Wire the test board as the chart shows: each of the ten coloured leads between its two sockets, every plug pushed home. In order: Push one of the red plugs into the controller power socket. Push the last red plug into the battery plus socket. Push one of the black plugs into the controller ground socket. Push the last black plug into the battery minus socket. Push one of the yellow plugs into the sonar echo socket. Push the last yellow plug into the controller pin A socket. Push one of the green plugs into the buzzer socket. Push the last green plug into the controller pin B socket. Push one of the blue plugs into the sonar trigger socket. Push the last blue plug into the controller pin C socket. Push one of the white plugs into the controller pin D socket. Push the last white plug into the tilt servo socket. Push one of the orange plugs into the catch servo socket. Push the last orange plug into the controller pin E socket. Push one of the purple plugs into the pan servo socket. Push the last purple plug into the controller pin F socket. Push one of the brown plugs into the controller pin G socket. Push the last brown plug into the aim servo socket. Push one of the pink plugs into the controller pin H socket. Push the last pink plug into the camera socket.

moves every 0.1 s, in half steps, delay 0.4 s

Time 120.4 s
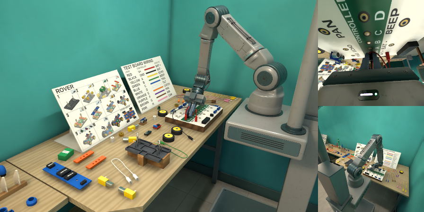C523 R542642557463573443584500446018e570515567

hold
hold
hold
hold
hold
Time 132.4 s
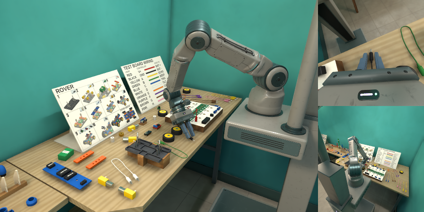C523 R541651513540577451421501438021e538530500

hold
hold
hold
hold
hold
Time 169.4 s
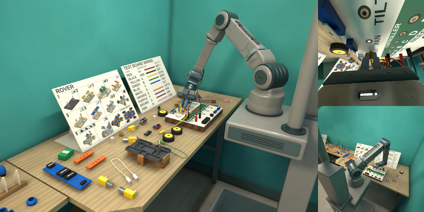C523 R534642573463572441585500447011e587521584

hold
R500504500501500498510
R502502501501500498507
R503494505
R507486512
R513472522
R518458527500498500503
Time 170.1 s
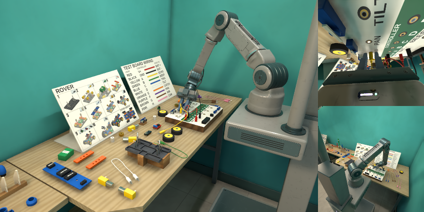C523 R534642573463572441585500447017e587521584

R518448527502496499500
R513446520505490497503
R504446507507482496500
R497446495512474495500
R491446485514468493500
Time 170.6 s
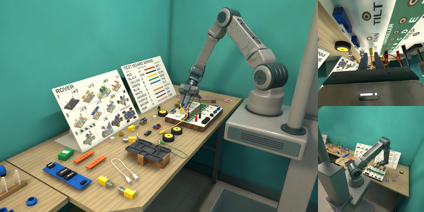C523 R537635578464572441585500447021e589518582

R489446480517466492500
R489448479517464492500
R489448479518464494500
R489448479518464496500
R487446480519464499500e490466444
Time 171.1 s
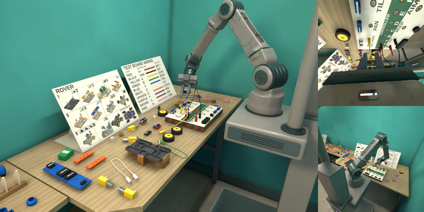C523 R537622577479579443594500465022e589508573

R487446480519464499500
R487448480519464499500
R489448479518464501500
R487448478518464503500
R486450476518464503500
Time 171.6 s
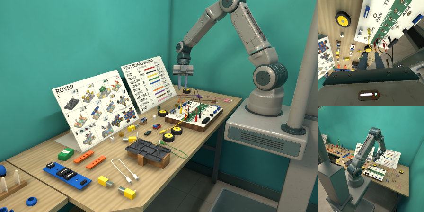C523 R534607571500589455600500499022e585497556

R482458473517464505500
R480468468517464507500
R477480463517464507500
R474490456517464507500
R471498453516464508500
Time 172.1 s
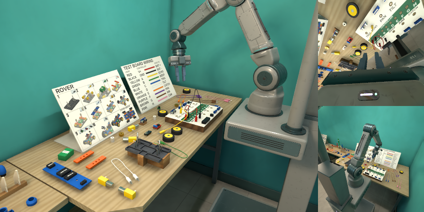C523 R530594565510595472595499531022e587490544

R470500451514464510500
R470502451513464512500
R472506451513464512500
R473508454513466514500
R477520461513466514500
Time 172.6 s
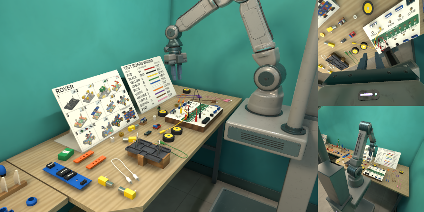C523 R524591554509599489581499559022e588487535

R479532470512464516500
R484544475510464515500
R487550480508464517500
R491554481508464517500
R490556483508464519500
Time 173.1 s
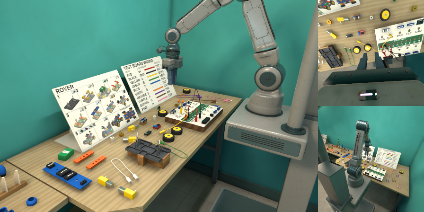C523 R518594544500600501562499579022e589486531

R491556481506464518500
R490556483506464518500
R488554482503464519500e475516522
R488554482503464519500e474520528
R488554482501466519500e468524520
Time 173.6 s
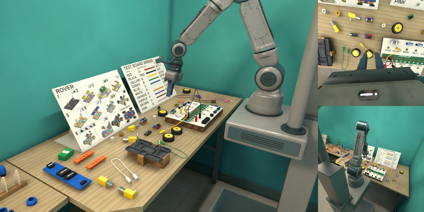C523 R514608539484599507534499594022e585487530

R489556480499466518500
R489556479497464520500
R491556481497464520500e439528457
R491554481497464520500e432536451
R491554479497466518500e433544464
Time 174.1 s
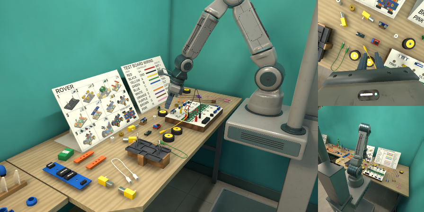C523 R511622535467594502503499600022e578492535

R490556485496472515500e433552472
R490558489497478512500e432558468
R490554491498486508500e439556465
R493546494499492504500e451550466
R494532498e466536472
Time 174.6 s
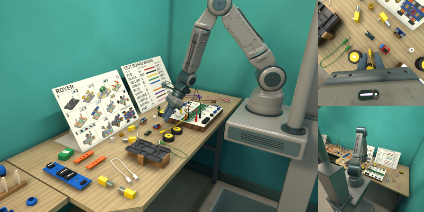C523 R509636529454588487472500596022e563500527

R498520499e479522478
hold
hold
hold
R500500500
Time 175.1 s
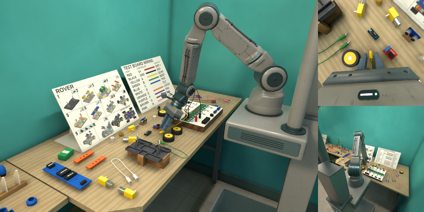C523 R506648528451585481463500593022e550513520

hold
R498504499500502500500
R496508499500504500500
R496510499
R496510499
R500510500
R500512500
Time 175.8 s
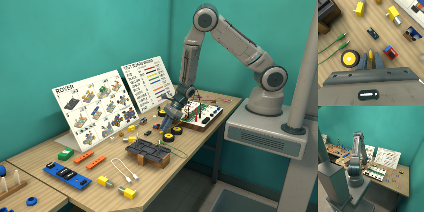C523 R506649527451585482464500593022e548515518

R500512500
R500510500e490514485
R502510501e489514479
R500500500e503498505
hold
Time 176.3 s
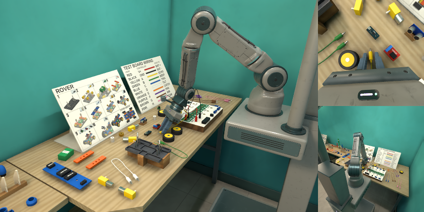C523 R506652527451585482465500594022e546517517

hold
hold
hold
hold
R502500501500500500478
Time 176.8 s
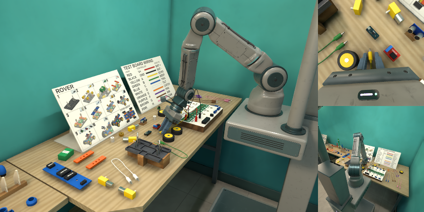C523 R506652528451585482465500594022e546517517

hold
Re497502487
hold
hold
hold
R500496500
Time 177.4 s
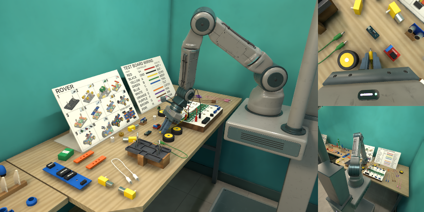C523 R506652527451585482465500594011e546517517

R500484500e507488487
R499468502
R501444502500502500500
R504428507501506498500
R507422512502510494500
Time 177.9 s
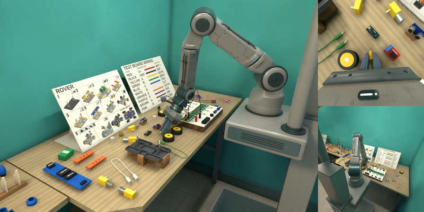C523 R506652527451585482465500594011e546518515

R509430515503518488500
R512444518504526485500
R513458520505530483500
R511470520504526485500
R508476517504522486500
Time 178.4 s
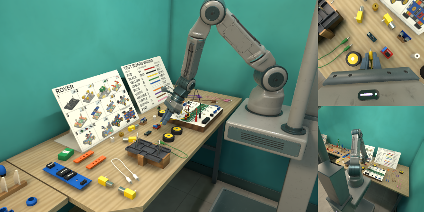C523 R507638529452586484468500595011e556505515

R509480515501522488500
R509478515501524488500
R510476517500526485500
R512472518501530482500
R515470523499534479500e494510399
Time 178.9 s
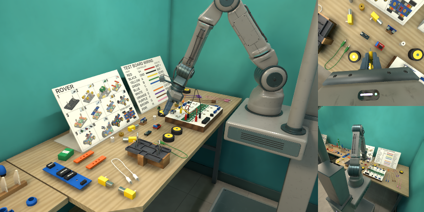C523 R510627533462592497490499599011e569495520

R518470525499536479500e491514417
R521476528497536481500e489518441
R523482531495536480500e483520462
R524490533495536480500
R526494534492536481500
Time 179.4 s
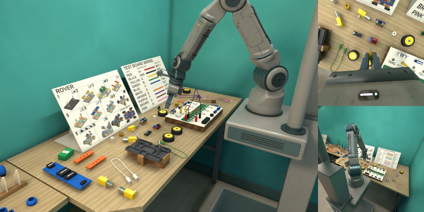C523 R512621538474597504514500599011e570494503

R528496534492534481500
R528494536490534483500
R526494534490534483500
R526496534488536484500
R526496534488536484500
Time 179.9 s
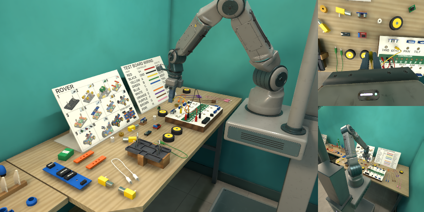C523 R518617545493600505544499590011e566499494

R526494534485534486500
R526494534485534488500
R526494534485534488500
R526496534485534488500
R525496531484534490500
